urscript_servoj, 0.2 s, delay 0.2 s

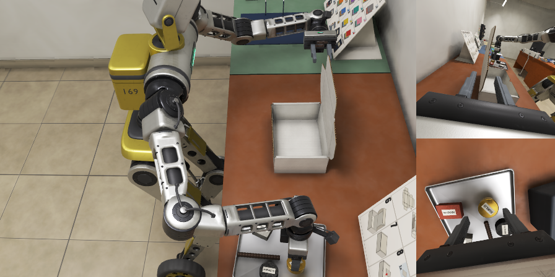R joints 41 73 -52 93 -103 81 -160, 403 -441 62, 0 0 -100, -7 -100 0, 74. L joints 42 32 -13 53 118 -100 93, 519 228 201, 1 -100 -9, -100 -1 -1, 40. Torso joints 387. Base. Camera 298 -1066 1221, -11 67 -74, 99 8 -7
servoj([0.7141, 1.2730, -0.9134, 1.6145, -1.8010, 1.4110, -2.7861]) # right
rq_move(83) # right
servoj([0.7324, 0.5597, -0.2228, 0.9284, 2.0603, -1.7383, 1.6217]) # left
rq_move(161) # left
set_torso([0.387])
set_base([0.000, 0.000, 0.0000])

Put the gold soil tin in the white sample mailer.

servoj([0.6758, 1.2201, -0.9388, 1.5109, -1.8343, 1.3327, -2.8321]) # right
servoj([0.7326, 0.5596, -0.2228, 0.9272, 2.0605, -1.7390, 1.6206]) # left
set_base([0.000, 0.000, -0.0001])
